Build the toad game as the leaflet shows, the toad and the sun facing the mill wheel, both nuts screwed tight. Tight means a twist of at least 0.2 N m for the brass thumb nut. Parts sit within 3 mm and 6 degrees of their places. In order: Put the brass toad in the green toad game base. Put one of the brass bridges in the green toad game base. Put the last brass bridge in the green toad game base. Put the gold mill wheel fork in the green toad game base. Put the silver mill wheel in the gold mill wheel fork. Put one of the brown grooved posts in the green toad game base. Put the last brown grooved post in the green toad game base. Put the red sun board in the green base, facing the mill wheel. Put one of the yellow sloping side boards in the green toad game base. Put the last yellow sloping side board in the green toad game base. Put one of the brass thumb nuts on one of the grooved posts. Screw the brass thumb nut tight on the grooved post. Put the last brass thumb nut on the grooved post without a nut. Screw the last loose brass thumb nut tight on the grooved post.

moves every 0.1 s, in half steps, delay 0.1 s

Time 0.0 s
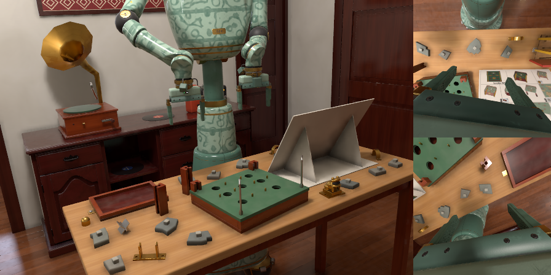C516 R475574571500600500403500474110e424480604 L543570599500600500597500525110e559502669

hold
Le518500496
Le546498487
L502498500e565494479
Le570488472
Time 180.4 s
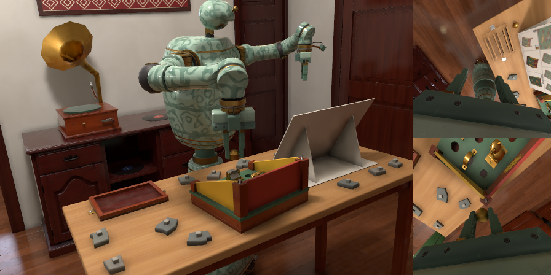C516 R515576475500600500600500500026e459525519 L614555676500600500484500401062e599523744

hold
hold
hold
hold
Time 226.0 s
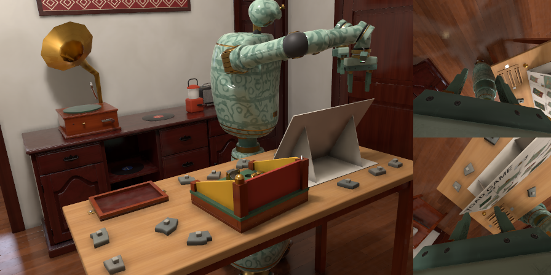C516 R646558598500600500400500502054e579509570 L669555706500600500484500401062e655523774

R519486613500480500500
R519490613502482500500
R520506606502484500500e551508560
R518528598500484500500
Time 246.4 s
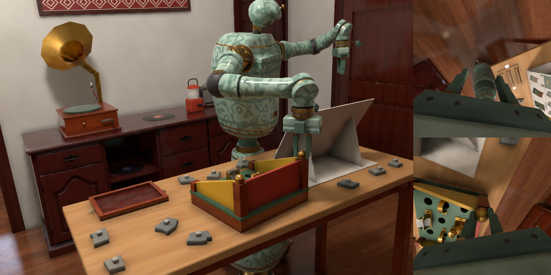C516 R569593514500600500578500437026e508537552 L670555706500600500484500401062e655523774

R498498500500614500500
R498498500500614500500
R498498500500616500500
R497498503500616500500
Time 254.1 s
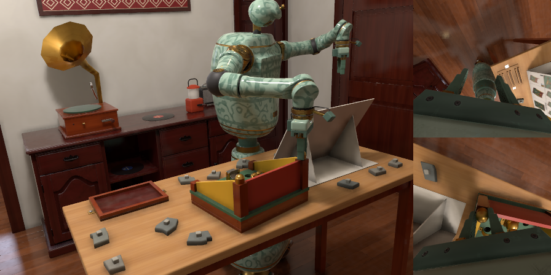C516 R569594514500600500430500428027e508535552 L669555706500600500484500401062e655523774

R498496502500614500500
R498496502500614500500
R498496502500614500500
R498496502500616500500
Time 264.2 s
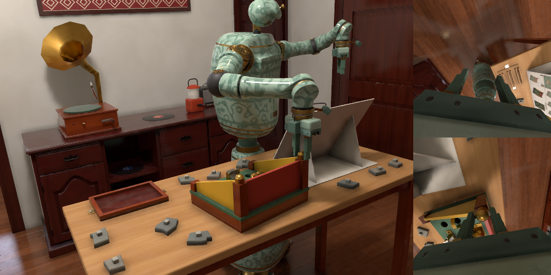C516 R569594514499600500567501426035e508537552 L669555706500600500484500401062e655523774

R498500502500386498500
R498498500502386498500
R500498500500386500500
R500500500500386500500
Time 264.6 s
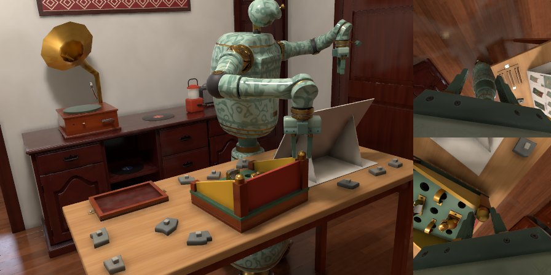C516 R569594514500600500600500500035e508538553 L669555706500600500484500401062e655523774

R500500500500386500500
R498500500500386500500
R500498500500386500500
R498498500500384500500e498502500
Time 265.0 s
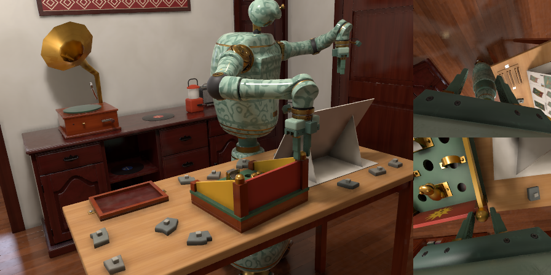C516 R569594514500600500567500574035e508539553 L669555706500600500484500401062e655523774

R500500500502396500500
R500500500502436500500
hold
hold
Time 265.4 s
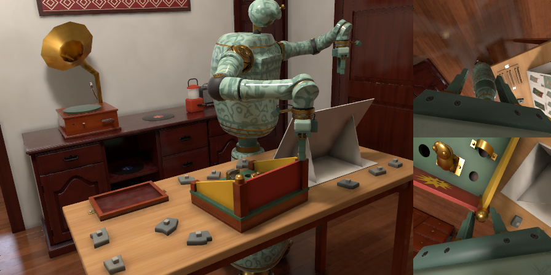C516 R569594514500600501524499597035e508540553 L669555706500600500484500401062e655523774

R498498502500500500488
hold
hold
hold
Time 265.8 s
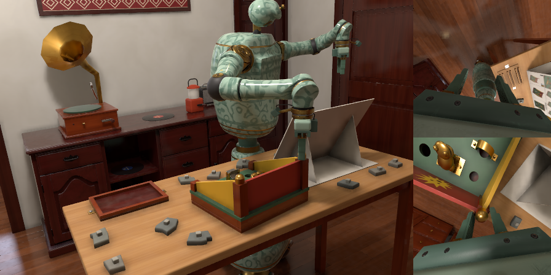C516 R569594515500600501524499597035e508540553 L669555706500600500484500401062e655523774

hold
hold
R500500500500510500500
R500500500500548500500
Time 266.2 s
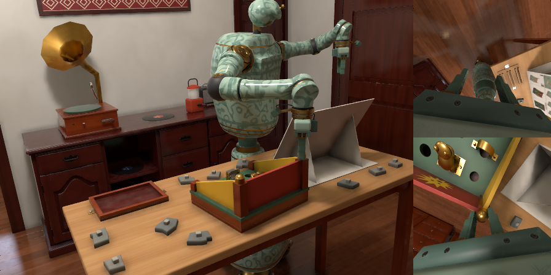C516 R569594514499600501526500596026e508540553 L669555706500600500484500401062e655523774

R500500500498586500500
R500500500498606500500
R500498500498608500500
R500498500498608500500
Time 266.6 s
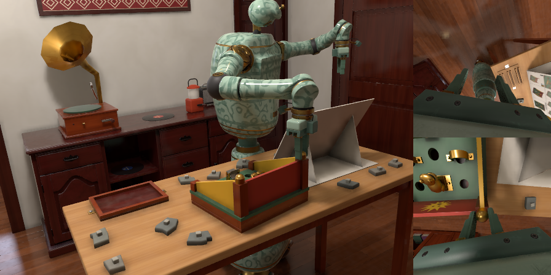C516 R569594515500600501587500549026e508539553 L669555706500600500484500401062e655523774

R500498500498608500500
R500498498498608500500
R500498498500608500500
R500498498500610500500
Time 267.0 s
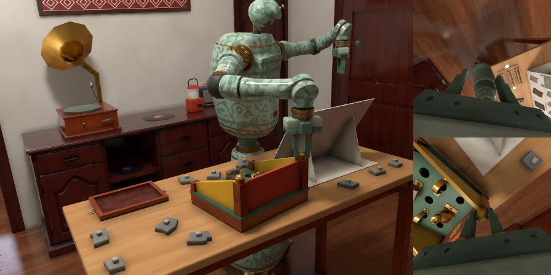C516 R569594515500600501596500473026e508538552 L669555706500600500484500401062e655523774

R498498498498610500500
R498498498498608500500
R498498498498608502500
R498498500500608500500
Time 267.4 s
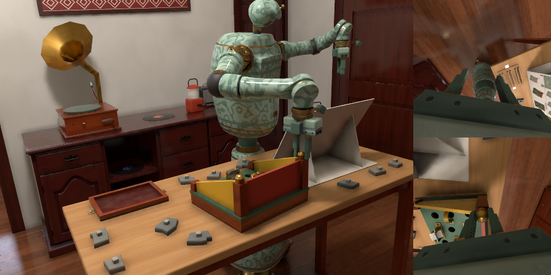C516 R569594514500600500557500418026e508537552 L670555706500600500484500401062e655523774

R498498500500608500500
R498498500500606500500
R496498501500608502500
R496498501500608502500
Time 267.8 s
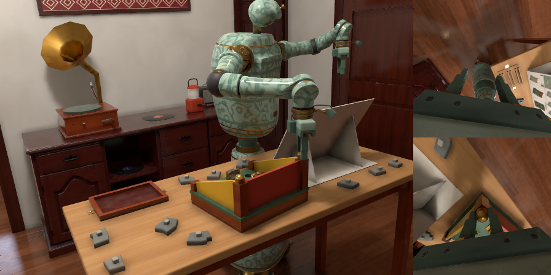C516 R569594514500600500483500402026e508536552 L670555706500600500484500401062e655523774

R496498501500608500500
R497498503498608500500
R497498503500598502500
R498498502500560502500
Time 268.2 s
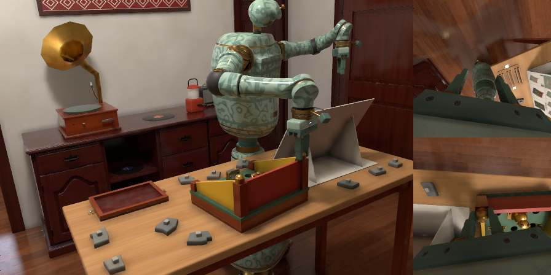C516 R569594514500600500416500445026e508535552 L670555706500600500484500401062e655523774

R498498502500522500500
hold
hold
R498498502500498500515
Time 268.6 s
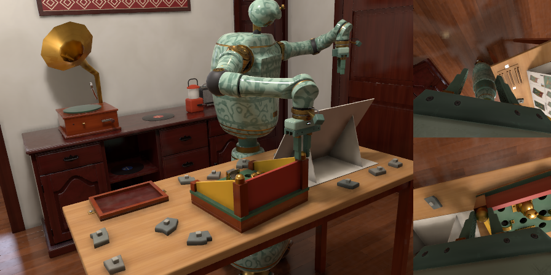C516 R569594514500600500414500449026e508535552 L670555706500600500484500401062e655523774

R498498502500498500508
hold
hold
R498498500500492500500
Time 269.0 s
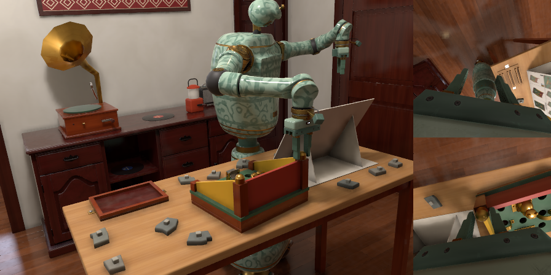C516 R569594514500600500414500449034e508535552 L669555706500600500484500401062e655523774

R498498500500458500500
R500498500502424500500
R500500502502406500500
R500500500500414500500
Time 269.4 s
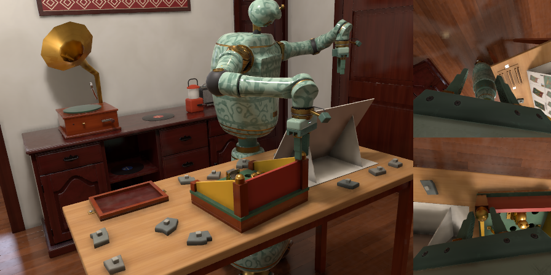C516 R569594514500600501446501416034e508536552 L669555706500600500484500401062e655523774

R498500500498446500500
hold
R500498500500498500500
hold
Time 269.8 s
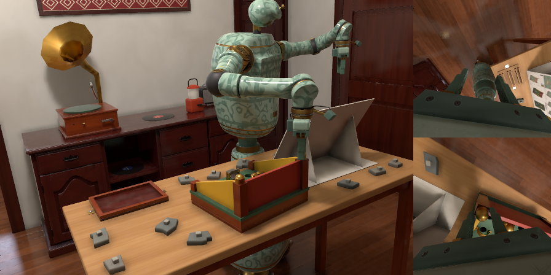C516 R569594514500600500468500405034e508536552 L669555706500600500484500401062e655523774

hold
R498500500500500500483
hold
hold
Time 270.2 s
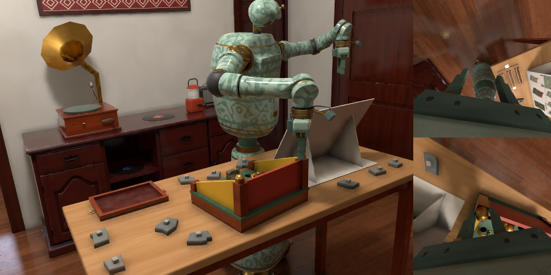C516 R569594514500600500468500405026e508536552 L669555706500600500484500401062e655523774

hold
R500500500500506500500
R500500500500524500500
R500500500500542500500
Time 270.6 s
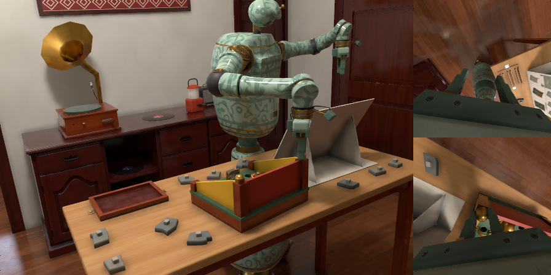C516 R569594514500600500461500408026e508536552 L669555706500600500484500401062e655523774

R500498500500550500500
R500498500500552500500
R500498500500554500500
R498498500500554500500
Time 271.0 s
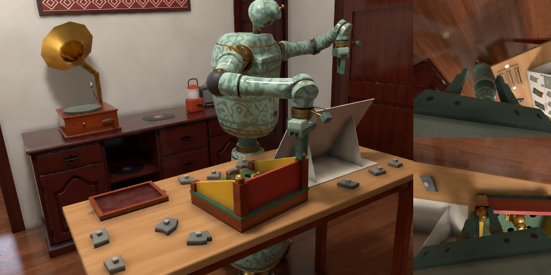C516 R569594514500600500430500428026e508536552 L669555706500600500484500401062e655523774

R498498500500552500500
R500498500500550500500
R498498500500498500500
hold
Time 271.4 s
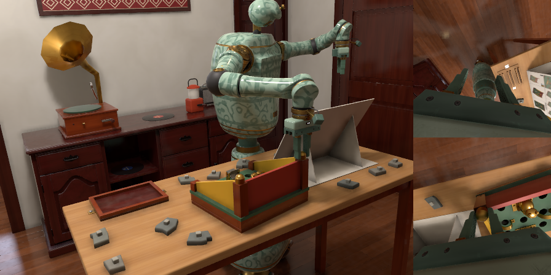C516 R569594514500600501415500447026e508535552 L669555706500600500484500401062e655523774

hold
hold
hold
R498500500500544500500
R500500500500590500500
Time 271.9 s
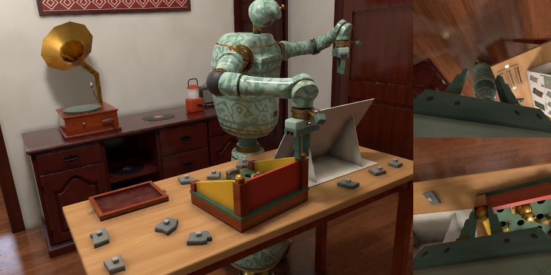C516 R569594514500600501417501444026e507535552 L670555706500600500484500401062e655523774

R500500500500612500500
R500498500500606500500
R498498500500568500500
R498498500500528500500
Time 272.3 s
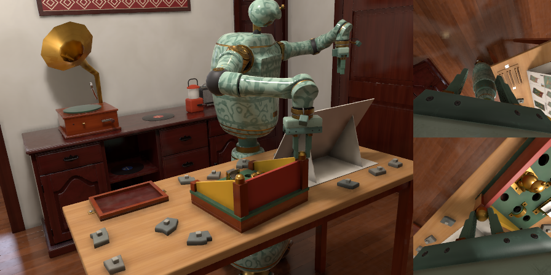C516 R569594514501600501401500514027e507535552 L669555706500600500484500401062e655523774

hold
hold
R498500500500502500519
hold
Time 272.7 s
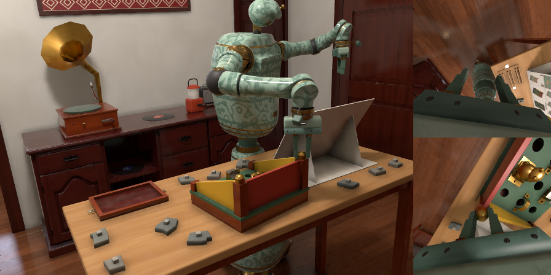C516 R569594514501600501402500519026e507535552 L669555706500600500484500401062e655523774

hold
hold
R500496500
R500478500
R500460502
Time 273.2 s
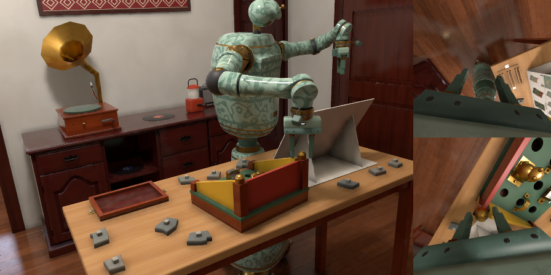C516 R569593514500600501402500520045e507534552 L669555706500600500484500401062e655523774

R501444504
R500438508
R496436526
R492438547
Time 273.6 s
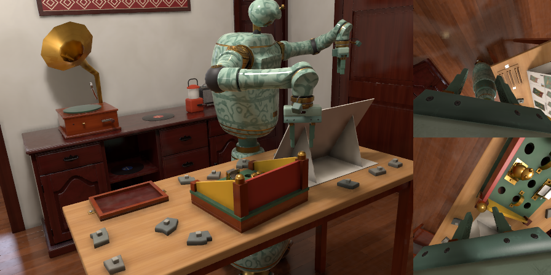C516 R569580517501600501402501520045e506531552 L670555706500600500484500401062e655523774

R491440561
R490442566
R492452555500500502500
R494466538
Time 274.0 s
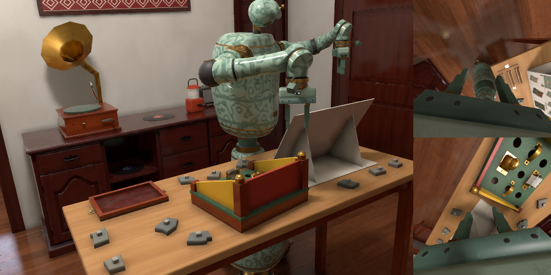C516 R567570528501600500402501520045e500526554 L669555706500600500484500401062e655523774

R499484521
R500494508
hold
hold
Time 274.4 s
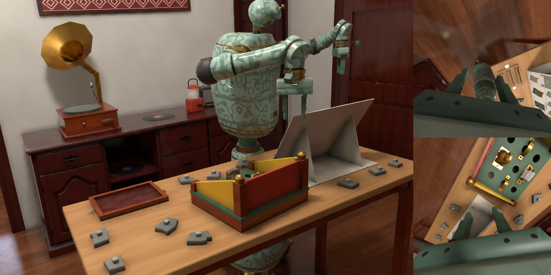C516 R567566532500600500402500520045e500526554 L669555706500600500484500401062e655523774

hold
hold
hold
hold
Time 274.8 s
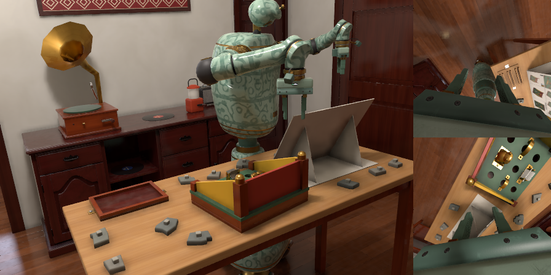C516 R567566532500600500402500520045e500526554 L669555706500600500484500401062e655523774

hold
hold
hold
hold
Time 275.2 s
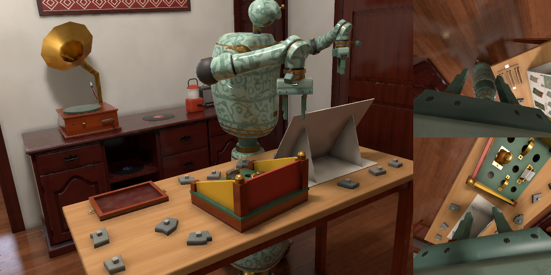C516 R567566532500600500402500520045e500526554 L669555706500600500484500401062e655523774

done
